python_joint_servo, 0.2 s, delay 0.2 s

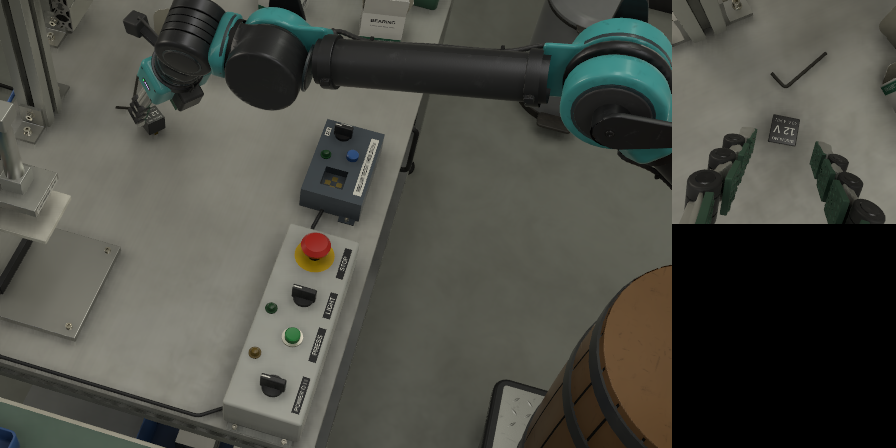R joints -90 53 104 -16 70 41, 286 885 77, 27 33 -90, 78 -63 0, 50. Camera -562 483 1121, 57 8 -82, 27 -96 9
arm.servo_j([-1.562, 0.924, 1.821, -0.288, 1.228, 0.718])
arm.gripper.move(0.050)

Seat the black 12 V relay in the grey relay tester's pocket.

arm.servo_j([-1.552, 0.983, 1.846, -0.284, 1.224, 0.707])
